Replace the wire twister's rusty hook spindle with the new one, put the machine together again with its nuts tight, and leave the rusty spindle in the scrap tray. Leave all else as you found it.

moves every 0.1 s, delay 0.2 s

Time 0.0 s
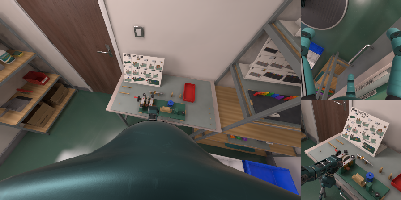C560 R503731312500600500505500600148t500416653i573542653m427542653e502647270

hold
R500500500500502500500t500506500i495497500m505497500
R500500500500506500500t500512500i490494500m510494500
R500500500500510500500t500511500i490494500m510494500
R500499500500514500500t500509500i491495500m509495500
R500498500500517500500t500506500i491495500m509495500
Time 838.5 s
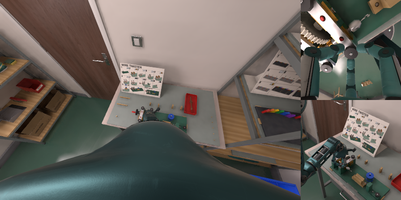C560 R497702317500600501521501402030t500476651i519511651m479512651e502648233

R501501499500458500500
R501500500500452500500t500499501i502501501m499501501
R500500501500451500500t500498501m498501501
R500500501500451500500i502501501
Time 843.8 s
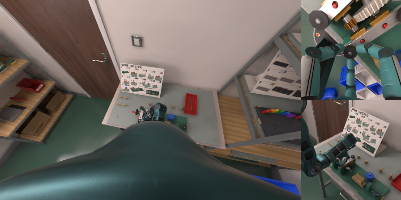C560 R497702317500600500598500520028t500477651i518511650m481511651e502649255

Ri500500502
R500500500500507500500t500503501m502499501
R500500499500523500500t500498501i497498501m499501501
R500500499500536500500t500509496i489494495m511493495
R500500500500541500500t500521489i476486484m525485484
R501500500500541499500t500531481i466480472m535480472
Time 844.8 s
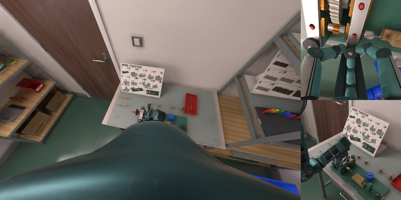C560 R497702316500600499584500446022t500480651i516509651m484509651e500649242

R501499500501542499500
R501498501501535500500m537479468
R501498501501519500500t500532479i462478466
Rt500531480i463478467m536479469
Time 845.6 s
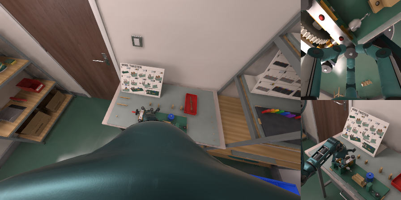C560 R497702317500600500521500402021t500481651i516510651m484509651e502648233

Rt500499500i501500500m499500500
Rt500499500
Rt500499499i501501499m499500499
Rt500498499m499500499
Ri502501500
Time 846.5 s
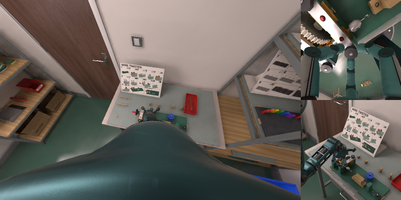C560 R497702317500600500522500403030t500476651i520511651m480512651e502648233

R500500501500453500500
R500500501500451500500
R500500500500451501500
R501500500500451501500
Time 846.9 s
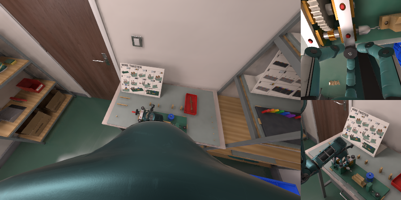C560 R497702317501600500573499431029t500477651i520512651m480511651e500649238

R501500500500451500500
R501500500499456500500
R500500501499470500500
R500500500499484500500
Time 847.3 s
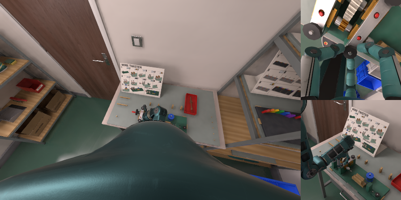C560 R497702317500600501600500497029t500477651i520512651m480511651e501649250

R500500499499493500500
hold
R501500500
Rt500497502i499499501m500500502
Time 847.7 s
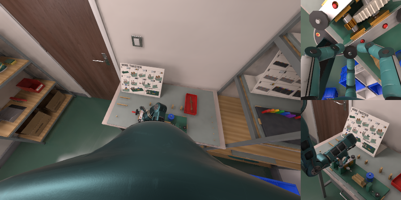C560 R497702317500600500598500520030t500477651i520512651m480511651e503649255

Ri498499501m501499502
Rt500497501i497498501m502499501
Rt500502499i498499499m502499499
Rt500518493i480489489m520488489
Rt500531484i467481474m534480474
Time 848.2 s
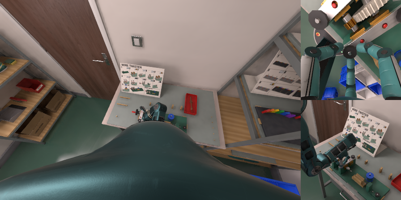C560 R497702317500600500598500520030t500474653i519511653m481511653e503649256

Rt500530483i466480472m535480472
Rt500524487i471483479m529483479
R500499501501505500500t500524487i470483477m530483478
R500499501501521500500t500527485i467481474m532482475
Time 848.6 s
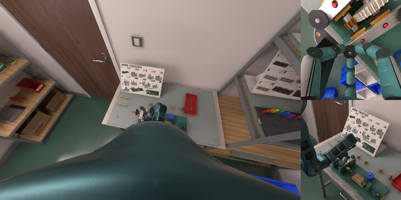C560 R497702317500600499598500520022t500479651i516509651m484509651e503649256

R500499500500535500500t500529483i464480470m535480471
R500499500500541500500t500532480i462478466m538479467
R500499501500542500500t500532479i461478465m538478466
R500499501500541499500
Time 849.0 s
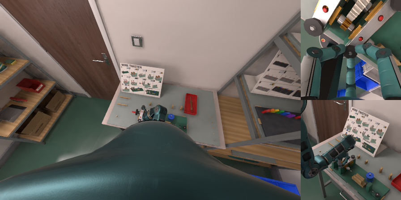C560 R497702316500600500600500492022t500479651i516509651m484509651e502649251

R501499501501541499500m538479466
R501499501501541500500t500531480m538479466
R501499501501542500500
R501499501501541500500
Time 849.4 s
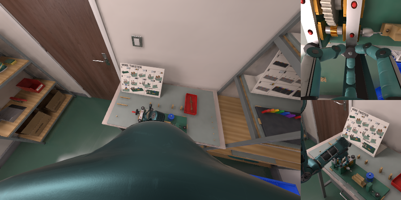C560 R497702317500600499576499435021t500480650i516509651m484509651e500649240

R501499501501536500500t500522489i472484480m528485481
R501499502501521500500t500505498i492496497m507496497
Rt500499500i501500500m499500500
Rt500499500
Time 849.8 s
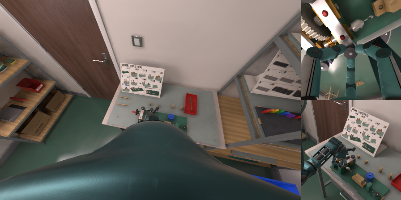C560 R497702317499600500527500404022t500480651i516509651m484509651e502648234

Rt500498499i501501499m500500499
Ri501501499m500500499
Rt500498500i501501500
Rt500501500
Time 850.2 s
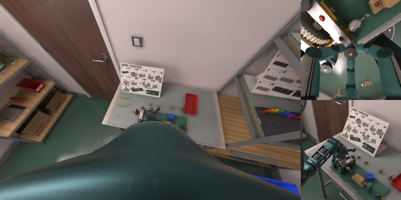C560 R497702317500600501521501402027t500477651i518510651m481511652e502648233

R500500499499494500500
R500500499499477500500m502499499
R501501499499461500500
R501500500500453500500m502499499
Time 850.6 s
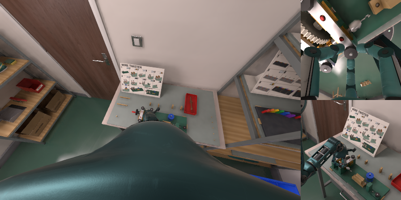C560 R497702317500600500524500403029t500477650i519511651m480512652e502648234

R500499501500451500500
R500500500500451500500
R500500500500451500500
R501500500500451500500
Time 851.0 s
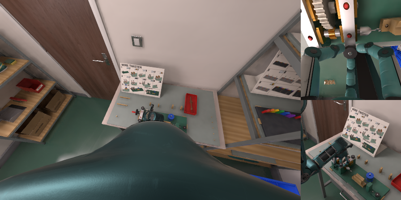C560 R497702317500600500578500437028t500477651i519511651m481511651e500649241

R501500501499455501500
R500501500499468500500
R500501500499483500500m500500501
R500500500499493500500
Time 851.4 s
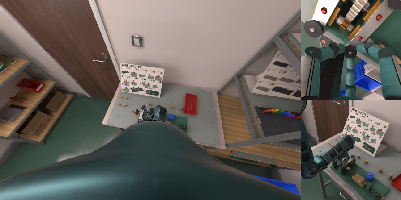C560 R497702317500600501600500503028t500477651i519511651m481511651e502649252

hold
Rt500501500
Rt500496502i499500501m499501501
Ri498499501
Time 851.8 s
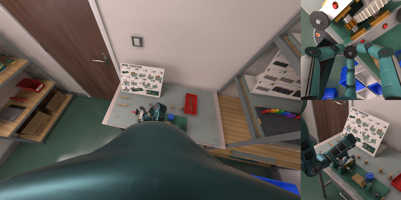C560 R497702317500600500598500519028t500477651i519511651m481511652e503649255

R500500500500504500500
R500500499500519500500t500508498i491495496m510494496
R500500499500534500500t500523490i475486484m528484483
R500500499500540500500t500504500i501500500m499500500
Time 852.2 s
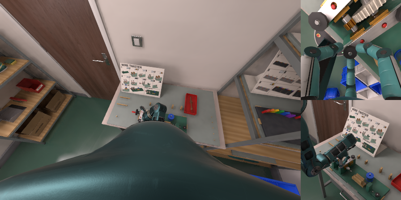C560 R497702317500600500599500514030t500474652i518510652m480512653e502649255

R500499499500542500500t500506498i489494495m512493495
R500499499500542500500t500519490i473485482m528484481
R500500499501542500500t500532479i460477464m541477464
R499500499501542500500i461478465
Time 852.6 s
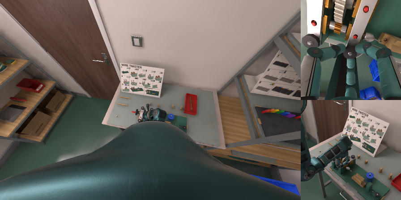C560 R497702317500600499590500456024t500479652i516509651m482510652e501649246

R499499499500542500500t500529481i463479467m539478465
R499499499500542500500i463479467m540477465
R499499499501538499500t500529481i462479466m540477464
R499498500502523499500t500530481i462479465m541477463
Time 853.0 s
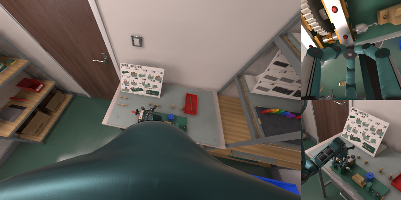C560 R497702317500600499547499412021t500481650i515508651m483510651e500648237

hold
hold
Rt500528482i463479467m540478465
Rt500514493i479489487m522488487
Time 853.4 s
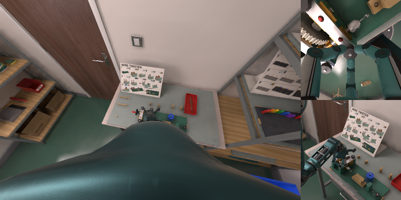C560 R497702317500600500521500402021t500481650i515508651m483510651e501648233

Rt500499500i499500500m501500500
Ri501500500m499500500
Rt500499500i501500500m499501500
Rt500499499i501500499m499501499
Rt500498499i501501499m499501499
Rt500498500
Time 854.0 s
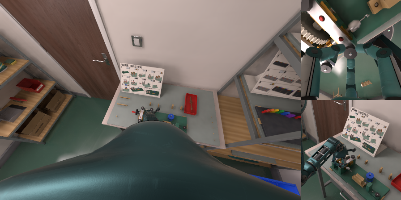C560 R497702317500600500521500402027t500478651i518510652m480511652e502648233

Rt500499500
R500501499499488500500t500501500
R500501499499469500500
R500500500500457500500i501501500m499501500
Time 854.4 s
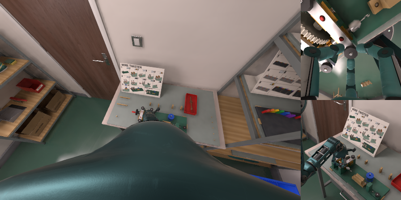C560 R497702317500600500523500403029t500477650i519511651m479512651e502648233

R500500500500452501500t500501500
R500500501500451501500
R501500501500451500500
R501500501500451500500
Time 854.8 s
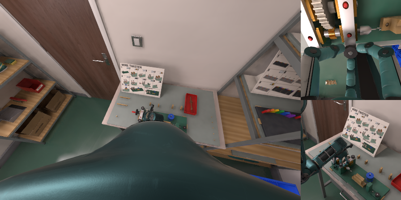C560 R497702316500600500577500436030t500477650i520511651m478512651e500649239

R500500500499451500500
R500499500499460500500
R500500501499475500500
R501501500500487500500t500499501i502501501m499500501
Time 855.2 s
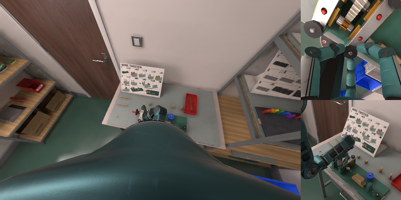C560 R496702317500600501600500502030t500477650i520511651m478513651e502649251

hold
Rt500499501
hold
Rt500502501i497498500m504498500
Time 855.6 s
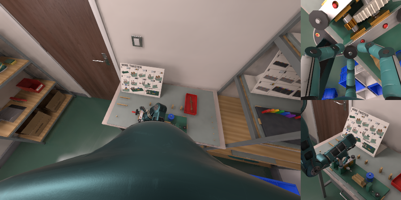C560 R497702317500600501598500520033t500476651i521512652m477513652e502649255

R500500501t500503501
Rt500501501i496498500m504498500
Ri500500501m501500500
Rt500510496i489494495m511493495
Rt500519491i479488487m522487487
